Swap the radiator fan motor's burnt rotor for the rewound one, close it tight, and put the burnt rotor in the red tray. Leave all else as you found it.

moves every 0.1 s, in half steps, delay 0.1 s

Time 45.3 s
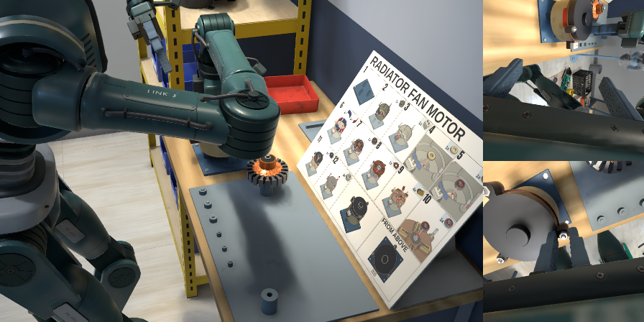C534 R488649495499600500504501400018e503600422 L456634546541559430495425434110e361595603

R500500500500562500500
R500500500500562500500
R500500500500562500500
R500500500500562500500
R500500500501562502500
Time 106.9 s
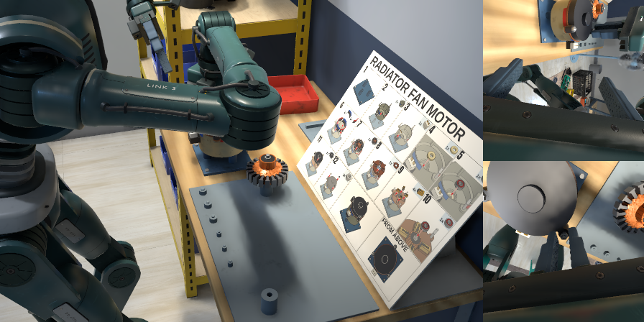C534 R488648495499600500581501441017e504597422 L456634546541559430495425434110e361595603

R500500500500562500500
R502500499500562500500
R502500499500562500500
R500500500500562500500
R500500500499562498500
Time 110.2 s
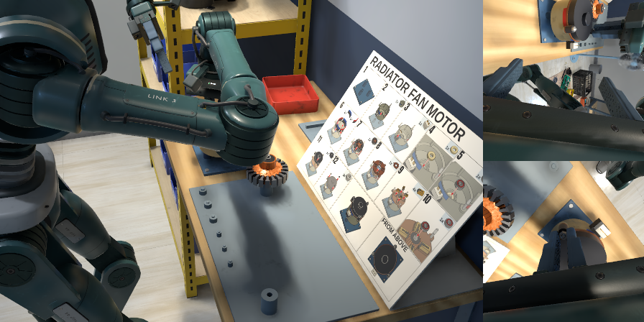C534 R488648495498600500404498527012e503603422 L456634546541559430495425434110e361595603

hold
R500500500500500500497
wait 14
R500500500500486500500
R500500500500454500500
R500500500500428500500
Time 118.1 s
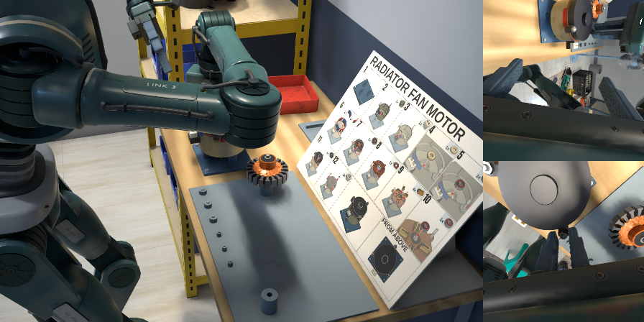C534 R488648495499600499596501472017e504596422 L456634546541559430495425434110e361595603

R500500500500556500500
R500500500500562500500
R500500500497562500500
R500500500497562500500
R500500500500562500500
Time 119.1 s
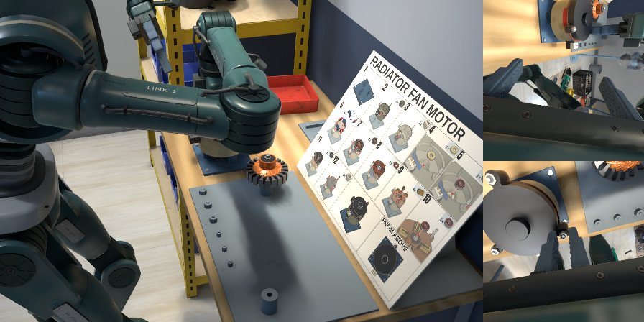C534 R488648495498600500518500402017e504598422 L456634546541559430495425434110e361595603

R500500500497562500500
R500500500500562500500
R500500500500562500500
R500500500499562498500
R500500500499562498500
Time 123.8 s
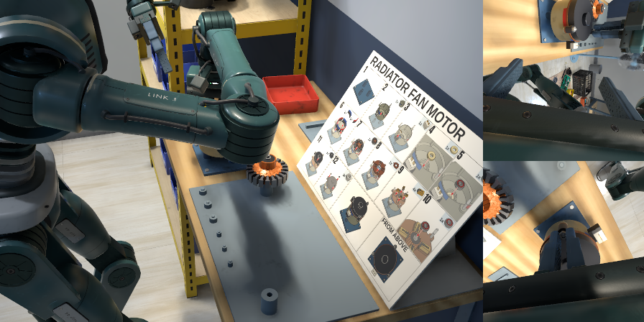C534 R488648496498600500400498503010e503603422 L456634546541559430495425434110e361595603

R500500500501418502500
R500500500503418500500
R500500500502420499500
R500500500500420500500
R500500500500420500500
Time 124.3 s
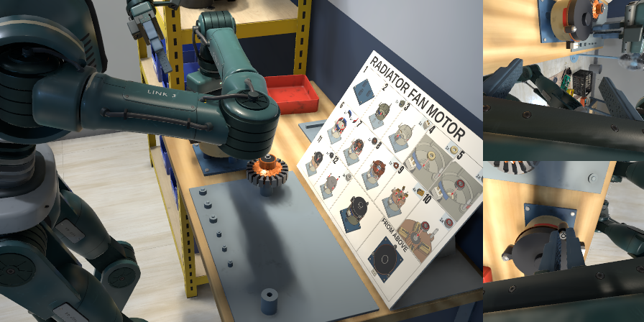C534 R488648495498600500425499434010e503601422 L456634546541559430495425434110e361595603

R500500500501420502500
R500500500501420502500
R500500500503420500500
R500500500502420499500
R499500498500420500500
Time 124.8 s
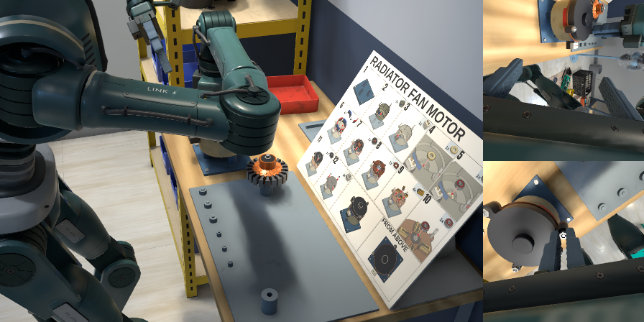C534 R488648495498600500489499401010e503599422 L456634546541559430495425434110e361595603

R499500498500420500500
R500500500501420502500
R500500500501418502500
R500500500501420502500
R500500500502420499500
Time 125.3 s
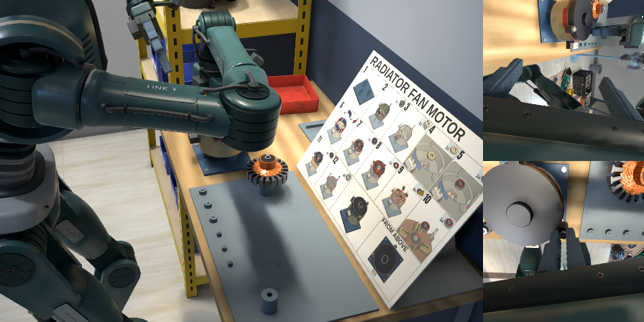C534 R488648495498600499560500420010e504597422 L456634546541559430495425434110e361595603

R502500499502420499500
R502500499500420500500
R500500500501438502500
R500500500501470502500
R500500500500492500500
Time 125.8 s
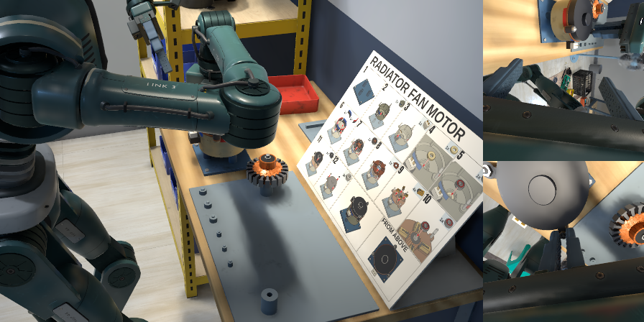C534 R488648495499600499596501473010e504596422 L456634546541559430495425434110e361595603

R500500500
hold
R500500500500500500500
R500498500
hold
R502498499
hold
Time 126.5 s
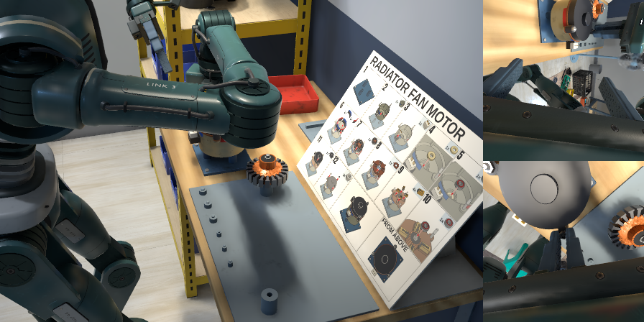C534 R488648495499600499597501474010e504596422 L456634546541559430495425434110e361595603

R500498500
hold
R500498500
hold
R498498501
R500498500
R500498500
R500498500
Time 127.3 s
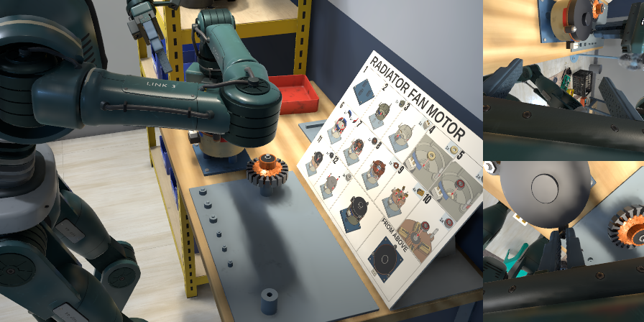C534 R488647495499600499597501474010e504595422 L456634546541559430495425434110e361595603

hold
hold
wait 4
R501490494502504499500
R501482486502510499500
R499486470502520499500
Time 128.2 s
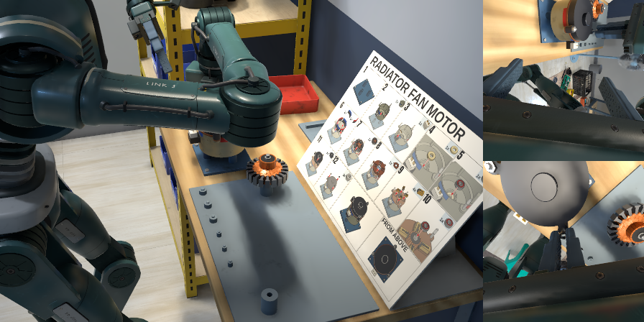C534 R488645494499600500596501472010e504595422 L456634546541559430495425434110e361595603

R496494454500528500500
R497498446500534500500
R501502442500534500500
R502510439500534500500
R502518436500534500500
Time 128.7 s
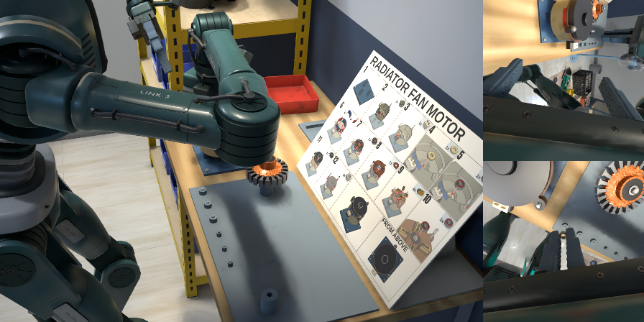C534 R488644481500600501585500447010e503594409 L456634546541559430495425434110e361595603

R505526437498534501500
R506530438498534501500
R506532438500534500500
R506532435499534498500
R505532434497534500500
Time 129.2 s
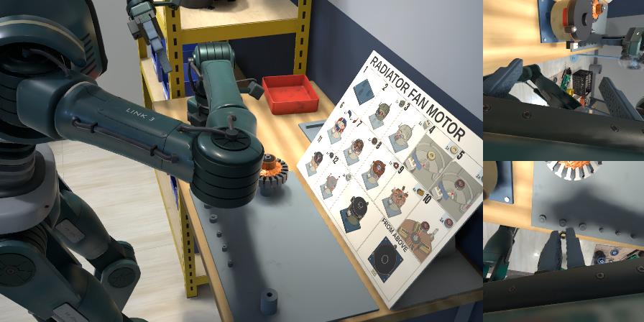C534 R489652464500600501564500423010e497597391 L456634546541559430495425434110e361595603

R502532433500534500500
R503532438500534500500
R506534441500534500500
R505534449500530500500
R503536459500524500500
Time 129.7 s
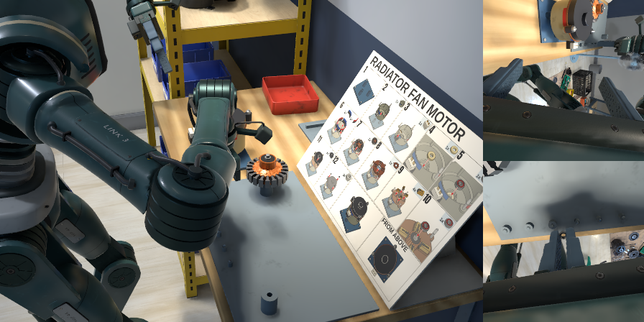C534 R491661447500600500536500407010e485599374 L456634546541559430495425434110e361595603

R503534475500514500500
R503532487
R502524496
R500518500
hold
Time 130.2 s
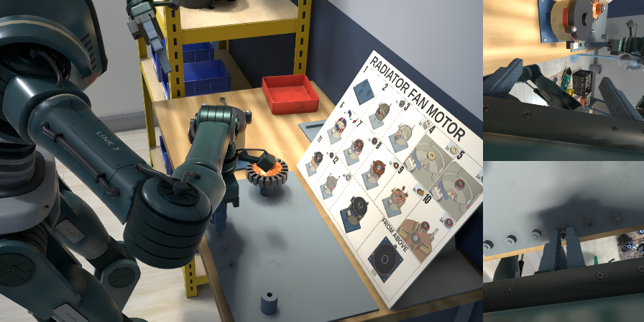C534 R491669442500600500528500404010e480601369 L456634546541559430495425434110e361595603

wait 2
R500500500
R500504500
R500506500
R502506499
R502504499
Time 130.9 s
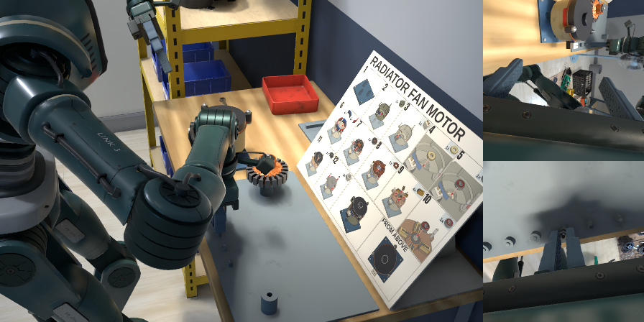C534 R491670443500600500528500404010e481602369 L456634546541559430495425434110e361595603

hold
R501502502
R501504502
hold
R500502500
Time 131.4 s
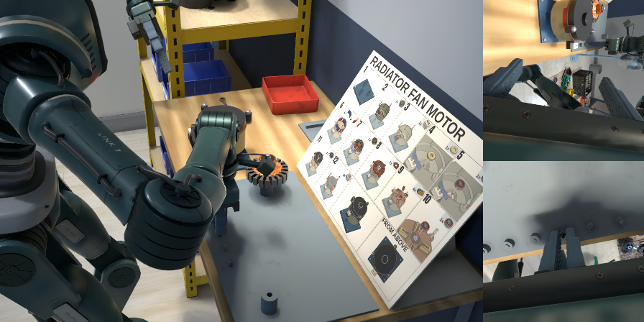C534 R491671443500600500528500404010e481602370 L456634546541559430495425434110e361595603

R500502500
R501504502
R500500500
hold
hold
hold
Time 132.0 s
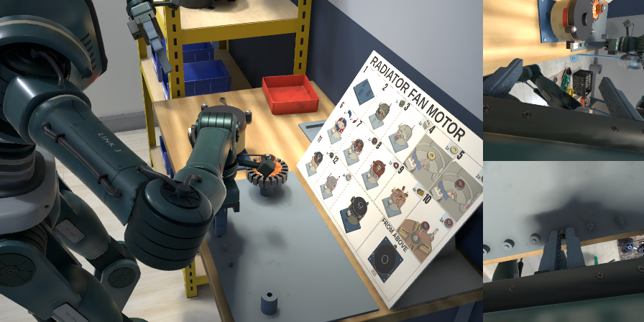C534 R491671443500600500528500404010e481602370 L456634546541559430495425434110e361595603

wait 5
R497502500
hold
hold
R499502498
hold
R499502498
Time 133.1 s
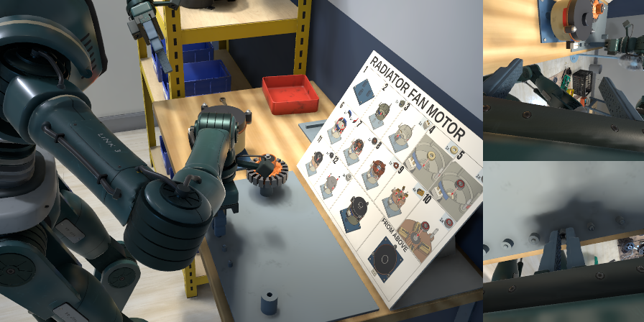C534 R491672442500600500528500404010e481602370 L456634546541559430495425434110e361595603

R500504500
hold
R500500500
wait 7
R502502499
R502504499
R500506500
hold
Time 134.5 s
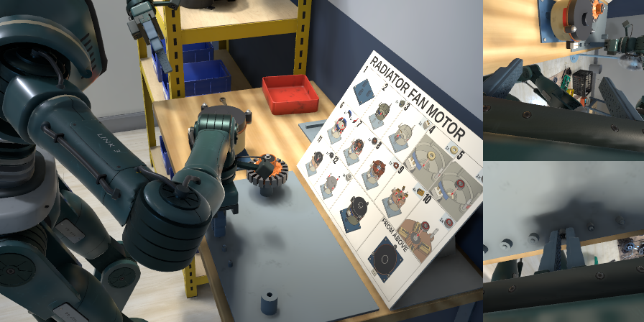C534 R491672442500600500528500404010e480602369 L456634546541559430495425434110e361595603

hold
R500504500
R502504499
hold
hold
R499504498
hold
R498504501
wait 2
R501504502
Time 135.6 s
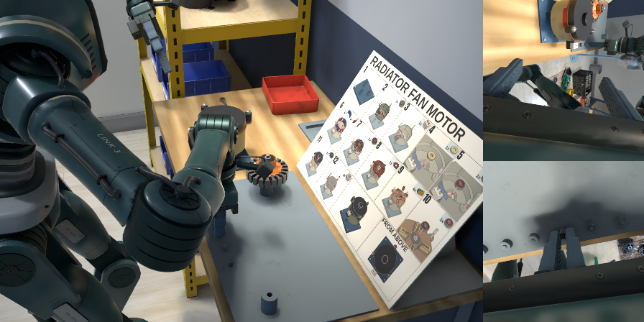C534 R491672442500600500528500404010e480603369 L456634546541559430495425434110e361595603

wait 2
R503504500
R504504499
R503504497
R502504496
R501504494
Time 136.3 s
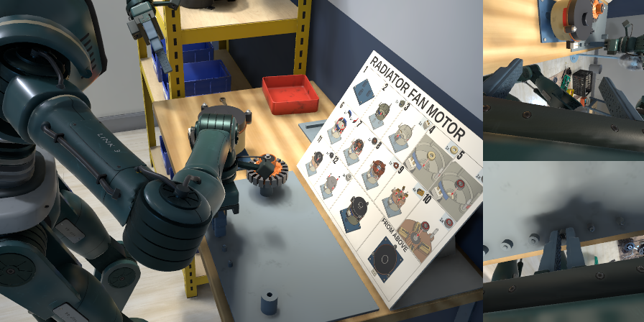C534 R491672443500600500528500404010e480603369 L456634546541559430495425434110e361595603

R499504493
R499504493
R498504491
R495504491
R494506492
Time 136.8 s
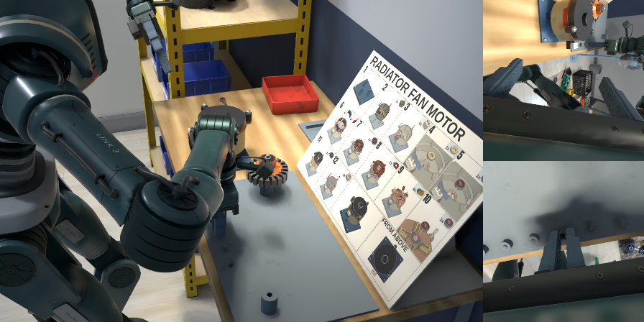C534 R491672442500600501528501404010e480602369 L456634546541559430495425434110e361595603

R495506494
R496506498
R497506500
hold
R498504501
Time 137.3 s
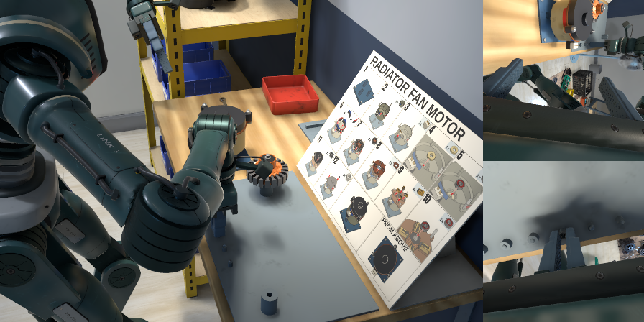C534 R491672442501600501528500404010e480603369 L456634546541559430495425434110e361595603

hold
R501504502
hold
R500504500
R498504501
R498504504
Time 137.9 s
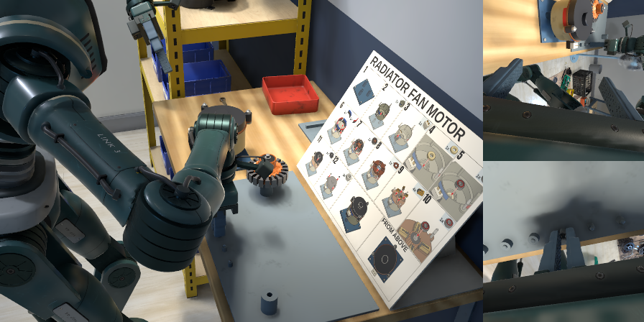C534 R491672442500600500528500404010e480603369 L456634546541559430495425434110e361595603

hold
R498504504
hold
R499504506
R502504506
R502504509
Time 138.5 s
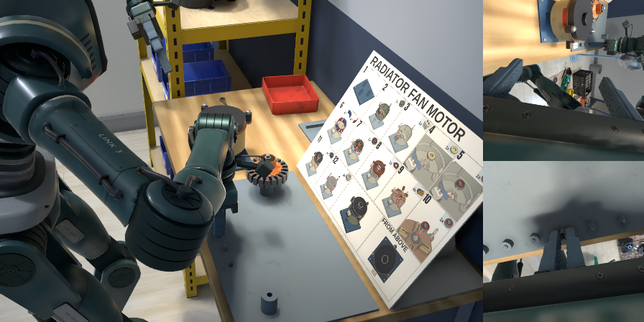C534 R491672443500600500528500404010e481603370 L456634546541559430495425434110e361595603

R504504507
R500500500500500500500
hold
hold
hold
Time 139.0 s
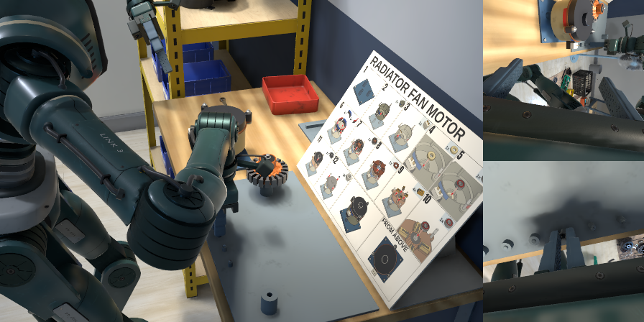C534 R491672443500600499528499404010e481603370 L456634546541559430495425434110e361595603

hold
R501500502500500500509
hold
R500500500
hold
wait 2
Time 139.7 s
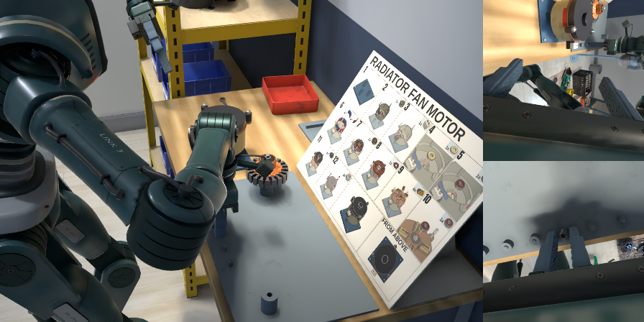C534 R491672443500600499528499404019e481603370 L456634546541559430495425434110e361595603

R500482500 L500500503
R497460503503500500500
R495440519 L497500505
R495432541 L494500505e492514494
R493430558 L495502507
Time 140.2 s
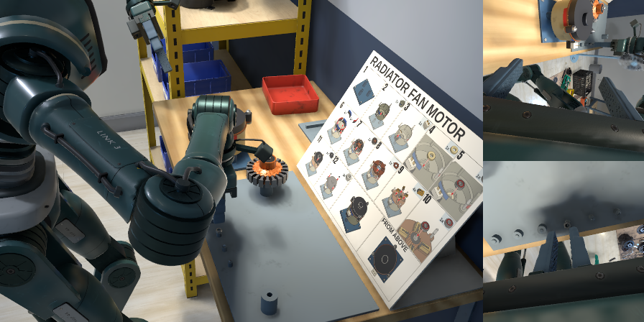C534 R490662446500600501528500404019e482601370 L455634547541559430495425434110e360595603

R491436564 L497500505
R491440567 L495500504e493512495
R490442570 L494500505
R490454576 L495500507
R490466583e542484589 L495498507e492512494
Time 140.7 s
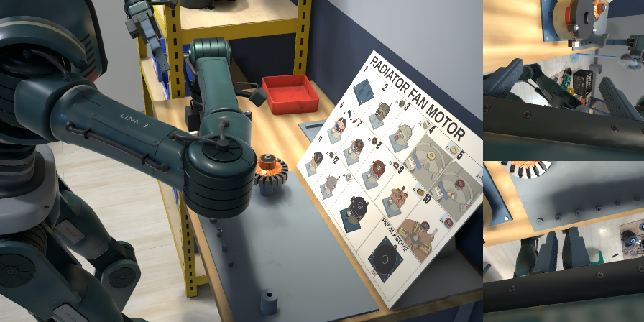C534 R488646464500600500528500404019e494598387 L454634548541559430495425434110e358598601

R489482584 L495500507
R487494585 L495500507
R488500590 L495502507e494516492
R491498593 L498500507
R489498594 L497500505
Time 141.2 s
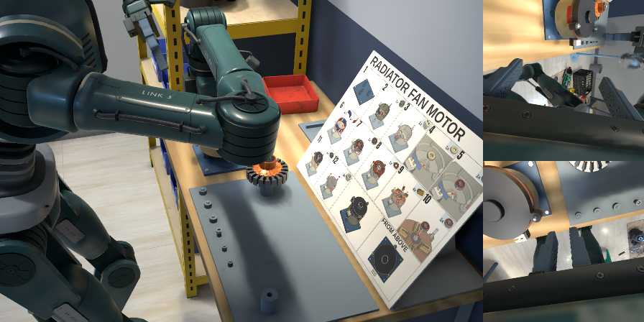C534 R484642487500600500527500404019e503596412 L453634550541559430495425434110e356601599

R487502591 L494500505e494514492
R485502590 L495500507
R486502587 L495500507
R488502580 Le496510495
R490504570 L497500503
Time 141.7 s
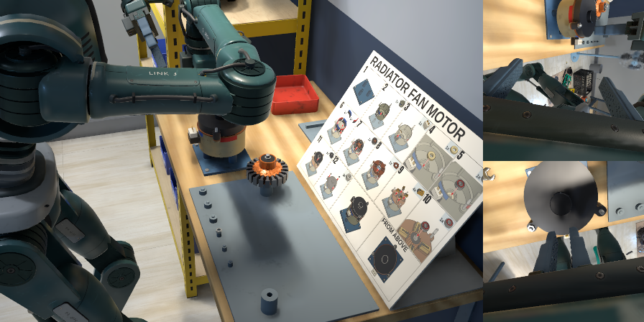C534 R481642511500600500528500404019e503595438 L451634552541559430495425434110e354604598

R495506553 L497500503
R500508538 L497500503
R502510519 L497500503e497510497
R501512504
R502508499
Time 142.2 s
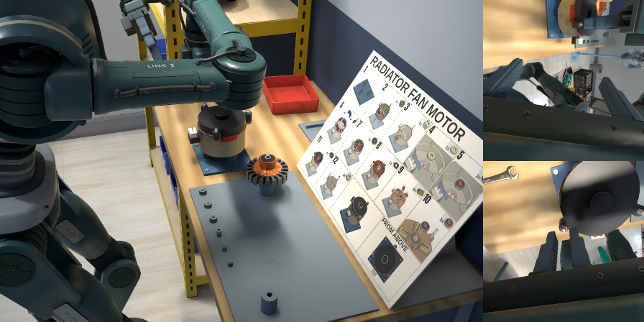C534 R480645522500600500528500404019e499596450 L451634552541559430495425434110e353606597

hold
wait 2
R500502500
R500504500
R502508499
R502510499
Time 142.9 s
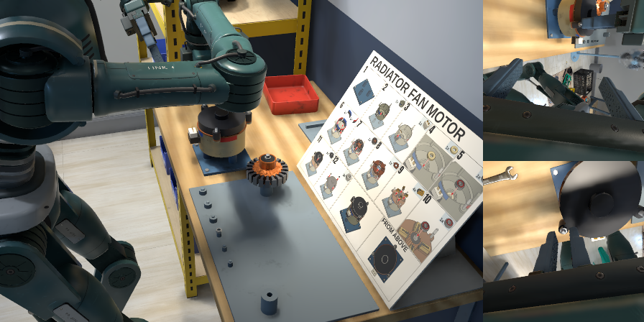C534 R480646522500600500528500404019e499597449 L451634552541559430495425434110e353607597

R499512498
R497512500
R498510501
R500506500
hold
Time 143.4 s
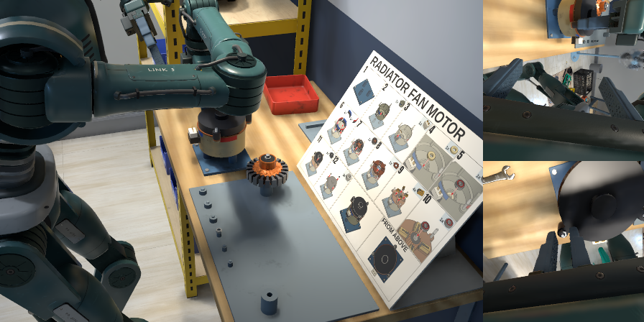C534 R480649521500600500528500404019e499598449 L451634552541559430495425434110e353607597

R500502500
hold
hold
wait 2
R500500500500498500492
hold
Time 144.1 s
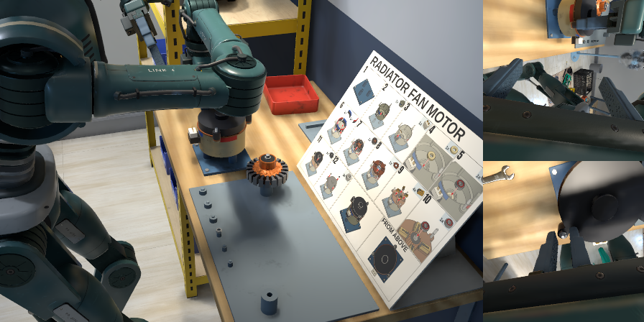C534 R480649521500600500528500404017e499598449 L451634552541559430495425434110e353607597

R500500500500500500495
hold
R502500499500500500496
hold
hold
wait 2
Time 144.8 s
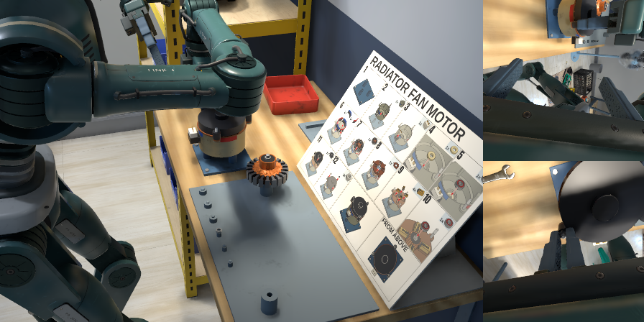C534 R480649522500600500528500404010e499598449 L451634552541559430495425434110e353607597

R500500500
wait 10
R500500500500494500500
R500500500500482500500
R500500500500472500500
R500500500500470500500
R500500500500470500500
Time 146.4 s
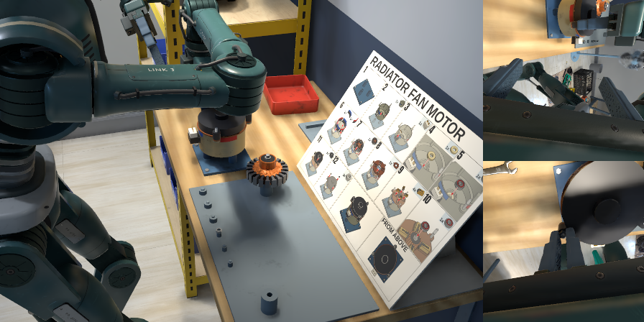C534 R480649522500600500539500408010e499598449 L451634552541559430495425434110e353607597

R500500500500468500500
R500500500500468500500
R500500500500468500500
R500500500500470500500
R500500500500470500500
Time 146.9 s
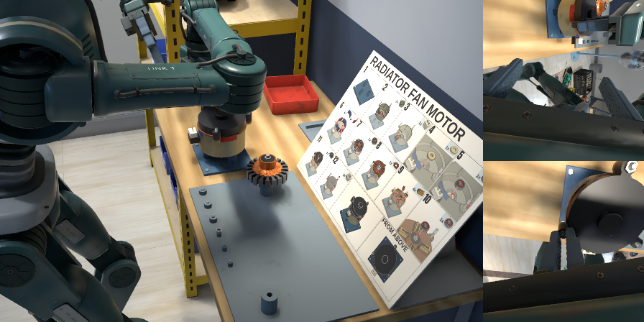C534 R480649521500600500564500423010e499597449 L451634552541559430495425434110e353607597

R501500502500470500500
R500500503500468500500
R500500503500468500500
R498500501502470499500
R498500501502470499500
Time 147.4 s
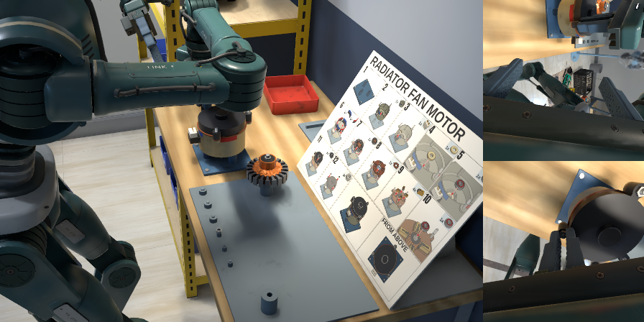C534 R480649521500600500583500445010e499596449 L451634552541559430495425434110e353607597

R498500501500468500500
R500500500500468500500
R500500500500470500500
R500500500500476500500
hold
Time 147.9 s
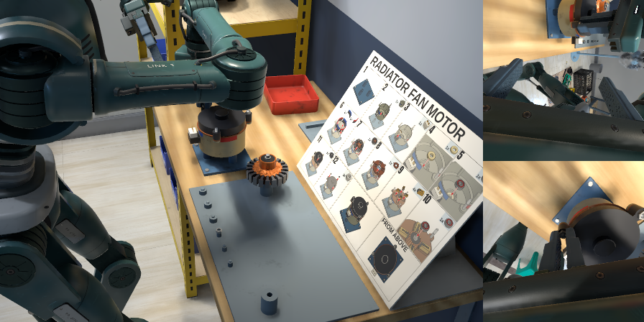C534 R480649521500600500596500471010e500596449 L451634552541559430495425434110e353607597

R500500500500496500500
hold
hold
R500500500500500500514
R500500500500500500507
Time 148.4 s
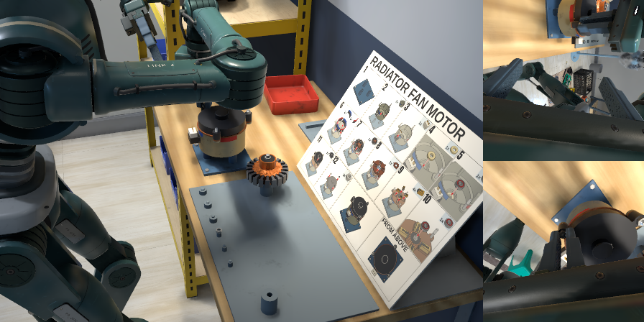C534 R480649521500600500597500477010e500595449 L451634552541559430495425434110e353607597

hold
hold
hold
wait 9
R500500500500512500500
R500500500500536500500
